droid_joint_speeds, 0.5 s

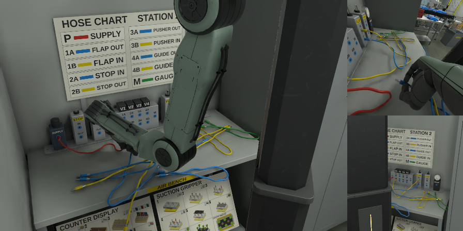R joints 21 7 91 -34 -108 143, 426 -277 45, 23 -31 -92, -94 -30 -14, 0, tips 22 44 128, 25 68 131, 8 55 74, -14 52 66. Torso joints 761. Base. Camera -57 642 733, 28 -84 -46, -95 -32 0

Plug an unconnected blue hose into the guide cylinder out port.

[-0.10, 0.36, -0.30, -0.15, 0.11, -0.67, 1.00, 0.000, 0.004, -0.002, 0.001, -0.004, -0.002, 0.000, 0.000, 0.000, 0.000, 0.000, 0.000, 0.000, 0.000, 0.000, 0.000]
